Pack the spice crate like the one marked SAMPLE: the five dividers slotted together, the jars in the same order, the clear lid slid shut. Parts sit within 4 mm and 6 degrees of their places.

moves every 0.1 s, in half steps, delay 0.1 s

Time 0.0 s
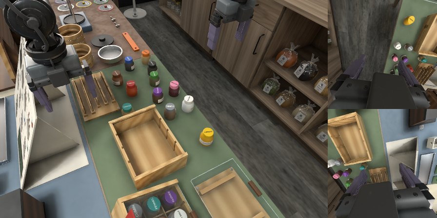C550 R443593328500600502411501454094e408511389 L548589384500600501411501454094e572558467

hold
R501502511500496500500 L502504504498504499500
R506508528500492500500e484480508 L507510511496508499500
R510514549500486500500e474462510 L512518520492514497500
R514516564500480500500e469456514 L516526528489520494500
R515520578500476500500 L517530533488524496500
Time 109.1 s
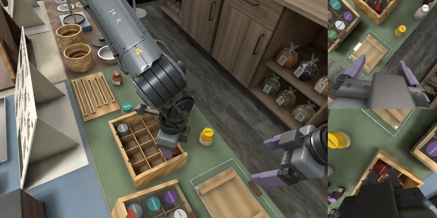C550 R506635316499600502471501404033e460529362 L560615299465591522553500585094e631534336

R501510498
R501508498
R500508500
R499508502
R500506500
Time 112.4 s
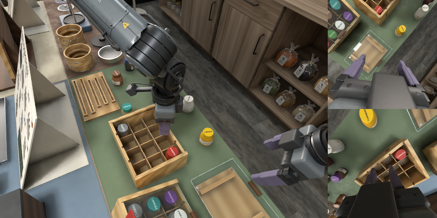C550 R502627335499600500505500400037e442527369 L560615299465591522553500585094e631534336

R489500563502468501500
R491500561502466501500e473492512
R491500561500466500500
R488502561500468500500
R489502560501468498500
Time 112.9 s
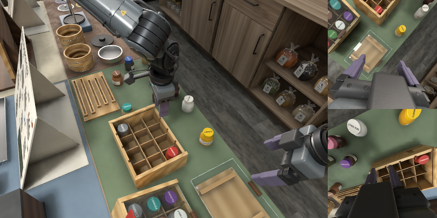C550 R500627351498600500533501406037e436526372 L560615299465591522553500585094e631534336

R489502560500468500500
R489502560500468500500
R488504561500466500500
R488502561500466500500e481494511
R489504560500468500500
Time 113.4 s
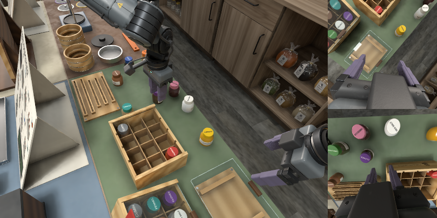C550 R498628368499600500561501421037e429526378 L560615299465591522553500585094e631534336

R491510551500472500500
R493518545503478500500
R496524528500486500500
R499526512
R499518502500500500500
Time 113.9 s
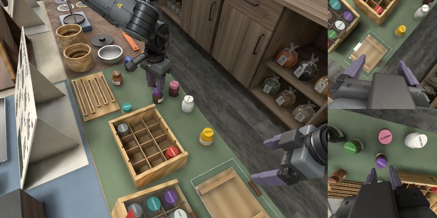C550 R496632380499600499576501435037e427526381 L560615299465591522553500585094e631534336

R500506500
hold
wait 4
R502504501500500500507
R503508502
R503510502500502500500
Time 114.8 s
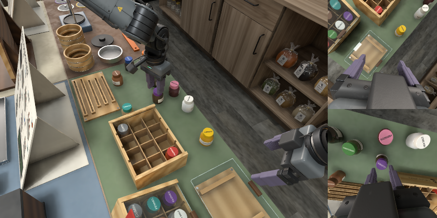C550 R496634380499600499576501435037e428528381 L560615299465591522553500585094e631534336

R501512498
R501518498500500500500
R500522500
R499520502
R502514501
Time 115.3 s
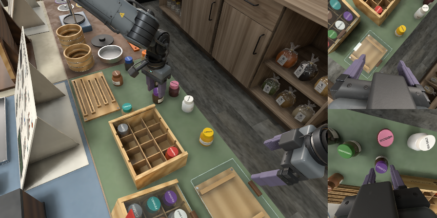C550 R497639380498600500575501434044e429529382 L560615299465591522553500585094e631534336

hold
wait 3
R500500500500500500460
R500500500500500500460
R500500500500500500460
hold
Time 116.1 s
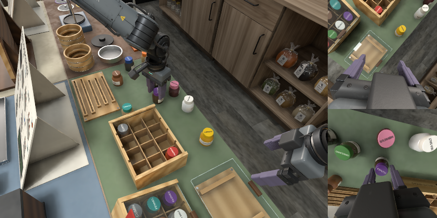C550 R497640380498600500575501434044e429530382 L560615299465591522553500585094e631534336

hold
R500500500500500500490
R500500500500500500490
R500500500500500500490
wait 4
R498482499
R498460499
R496440499e485472491
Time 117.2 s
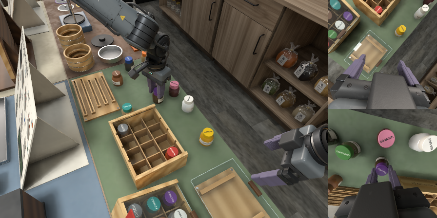C550 R497637380499600499575501434033e428529382 L560615299465591522553500585094e631534336

R496428499
R497422485500496500500
R496426469502490501500
R493452444502480501500
R490482421500470500500
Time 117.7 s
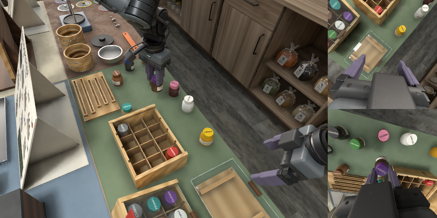C550 R496620377499600499578501437033e425521378 L560615299465591522553500585094e631534336

R486498411500466500500e510466465
R486502411500466500500
R487502416500470500500
R491502430500474500500
R494508452500482500500
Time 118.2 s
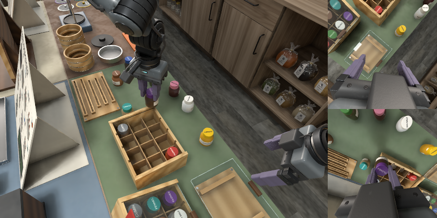C550 R493618355499600500593501462033e427513370 L560615299465591522553500585094e631534336

R496512476500490500500
R498510493
hold
hold
hold
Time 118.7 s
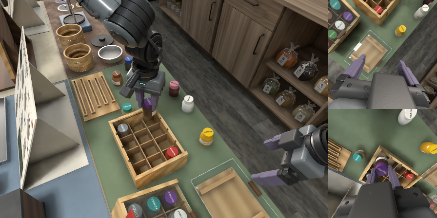C550 R492620348499600499596501471033e429512367 L560615299465591522553500585094e631534336

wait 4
R503502500497498500500
R504504501
R503504502
R500506500
R498506499
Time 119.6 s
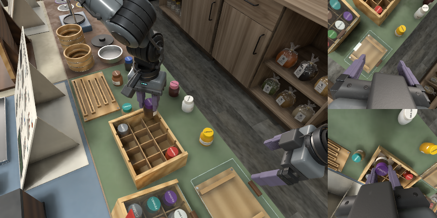C550 R492621349499600498596501472033e429513367 L560615299465591522553500585094e631534336

R499508502
R500510500
R500510500
R501510498
R501510498
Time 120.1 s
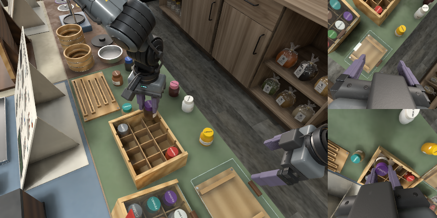C550 R492623348499600498596501472033e430514368 L560615299465591522553500585094e631534336

R500510500
R500510500
R500510500
R501510498
R500510500
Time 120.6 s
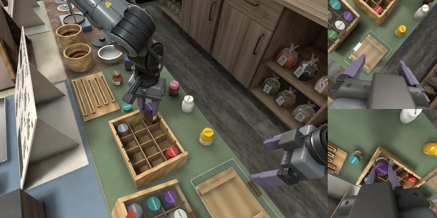C550 R492626348499600498596501472033e431515368 L560615299465591522553500585094e631534336

R500508500
R500508500
R500508500
R499508502
R499506502
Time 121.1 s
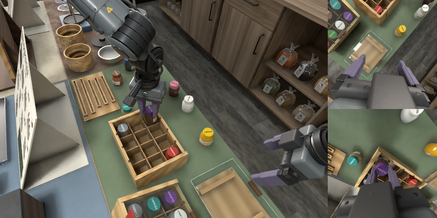C550 R492629348499600498596501472033e432517368 L560615299465591522553500585094e631534336

R500506500
R500508500
R500510500
R500510500
R500508500
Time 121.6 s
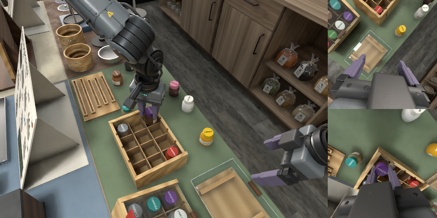C550 R492631348499600498596501472033e433518369 L560615299465591522553500585094e631534336

R500508500
R500508500
R500506500
R501506498
R501506498
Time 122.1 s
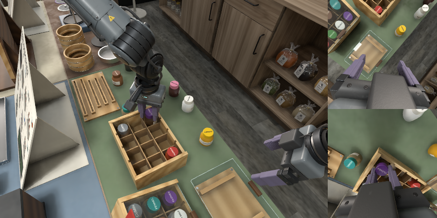C550 R492633348499600498596501472033e433519369 L560615299465591522553500585094e631534336

R500508500
R498508499
R498510499
R500510500
R502510501
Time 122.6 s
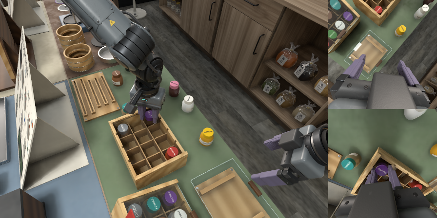C550 R492636348499600498596501472033e434521369 L560615299465591522553500585094e631534336

R500510500
R498508499
R500506500
R500506500
R500506500
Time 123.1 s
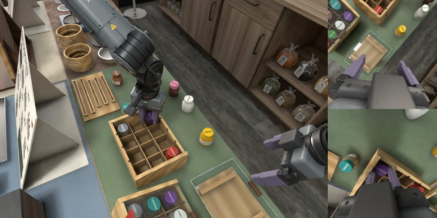C550 R492638348499600498596501472033e435522369 L560615299465591522553500585094e631534336

R500504500
R500504500
hold
R500500500
hold
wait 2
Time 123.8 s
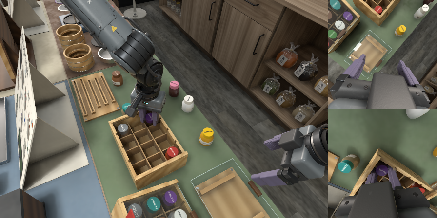C550 R492639348499600498596501472033e436522369 L560615299465591522553500585094e631534336

hold
hold
R500500500500500500514
R500500500500500500504
hold
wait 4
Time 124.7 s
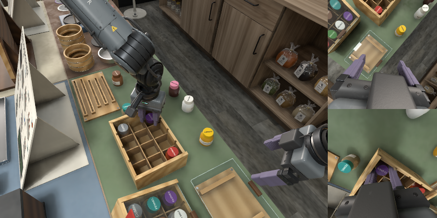C550 R492639348499600498596501472037e436522369 L560615299465591522553500585094e631534336

hold
hold
R500484500
R497464500
R495446506
R494442521503498500500
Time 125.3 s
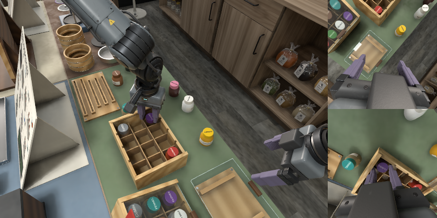C550 R492632349499600498596501472037e432519369 L560615299465591522553500585094e631534336

R494464551503496500500
R492488575500494500500
R492502592500494500500
R492504592500494500500
R494502589500494500500e478506528
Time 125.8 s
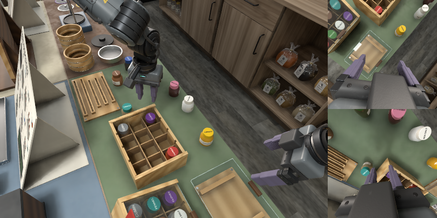C550 R489627369499600499597501477037e424518377 L560615299465591522553500585094e631534336

R494500589500492500500
R496502590500492500500
R494504592503494500500e476520550
R494504592503494500500e471524566
R493502591500492500500e469524579
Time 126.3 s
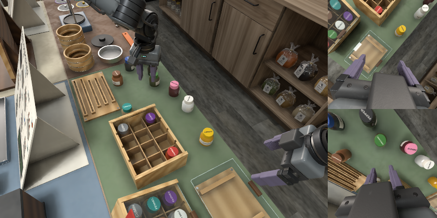C550 R488628391499600499598501483037e419521385 L560615299465591522553500585094e631534336

R494502589500492500500e468520587
R494502589500494500500e471512584
R493500591498494499500e471502586
R493500591498494499500e471496589
R493500591500494500500e479494582
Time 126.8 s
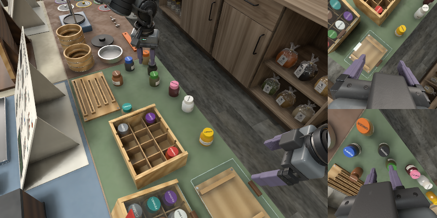C550 R486628419499600499599501490037e409525413 L560615299465591522553500585094e631534336

R494498589500492500500e488496571
R494498586498492499500e494502564
R491502584498494499500e501508561
R491510574498494499500e509510557
R495518559e514512551
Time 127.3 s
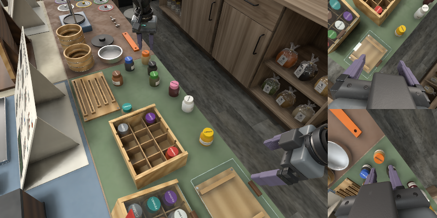C550 R485628441499600500600501495037e408525428 L560615299465591522553500585094e631535336

R497526533499498502500e513512538
R499528512e510512526
R500518500
hold
hold
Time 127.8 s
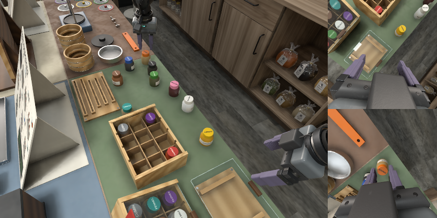C550 R484633447499600499600501497037e411528437 L560615299465591522553500585094e631534336

R501500498
hold
hold
hold
R499504502498498499507e498498509
R498508503
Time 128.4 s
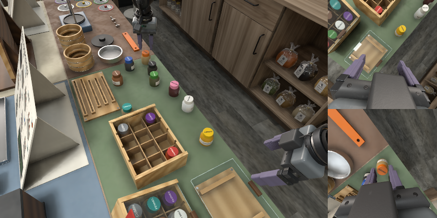C550 R484634447499600498600501497037e411528438 L560615299465591522553500585094e631534336

R498510503e500498513
R498514499
R499520502e506504512
R501522498
R502520501e506506512
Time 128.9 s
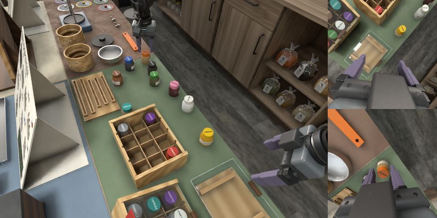C550 R483638448499600498600501498044e412529440 L560615299465591522553500585094e631534336

R501516498
R499508502
hold
hold
R499500502500500500460
R499500502500500500460
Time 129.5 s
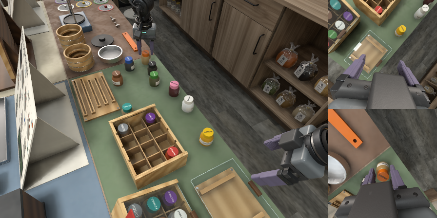C550 R483641447499600498600501498044e413530441 L560615299465591522553500585094e631534336

R500500500500500500460
hold
hold
R500500500500500500467
hold
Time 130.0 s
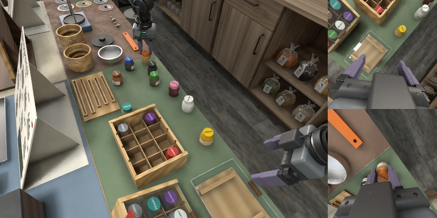C550 R483641447499600498600501498033e413530441 L560615299465591522553500585094e631534336

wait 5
R500480500
R500460500
R499440502
R501426498e479462527
R501418488
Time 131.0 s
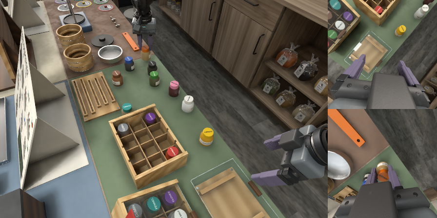C550 R484630448499600498600501498033e409523445 L560615299465591522553500585094e631534336

R501422473500502500500
R501452440500504500500
R504482417500504500500
R507496416500504500500
R505500428501504498500
